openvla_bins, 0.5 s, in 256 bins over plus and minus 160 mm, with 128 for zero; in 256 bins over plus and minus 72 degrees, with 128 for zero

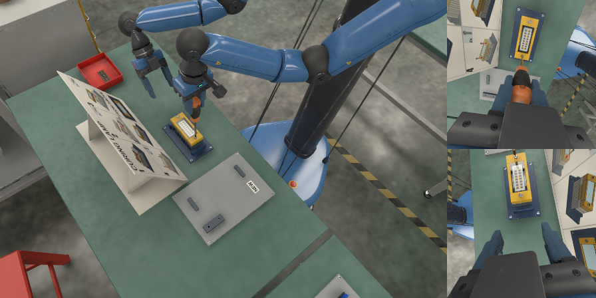R -210 -205 1095, 33 79 53, -76 55 -34, 68. L -83 -125 915, -6 49 87, 77 -54 35, 31. Base. Camera 1824, 5 -48 -88

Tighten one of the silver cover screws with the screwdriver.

128 128 128 128 128 128 184 127 128 127 132 89 56 1 128 128 128
